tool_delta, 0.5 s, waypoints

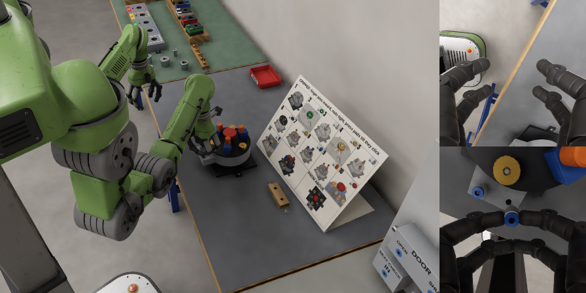R -62 913 911, 0 100 -1, 75 -1 -66, 10, tips 18 -13 130, 18 12 130, -18 6 130, -18 -6 130. L -276 888 1151, 0 100 0, 71 0 70, 52, tips 19 34 146, 18 -34 147, -18 -33 146, -18 34 147. Base. Camera 1012, 0 70 72, 100 1 0

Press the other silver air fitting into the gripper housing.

R498498506501501499490t500506497i500492495m500491495r500509495 L500500500500500500501i500500500m500500500r500500500 B500500500
